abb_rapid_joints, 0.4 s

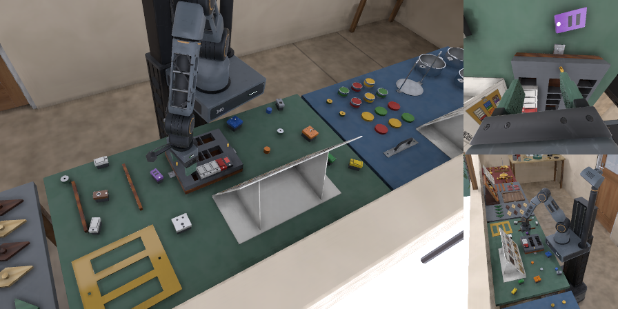R joints 51 31 121 1 28 37, 298 -297 95, 0 0 -100, -100 -2 0, 64. Torso joints 568. Base. Camera 837 -615 919, -45 44 -78, 65 76 6
MoveAbsJ [51.5,30.7,121.4,0.7,28.0,37.1], vmax, fine, tool0;
g_MoveTo 63.9;
Set_torso [568.3];
Set_base [0.0,0.0,0.0];

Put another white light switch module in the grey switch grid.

MoveAbsJ [67.3,33.1,116.3,-0.3,30.6,-5.9], vmax, fine, tool0;
Set_base [0.1,0.0,0.0];
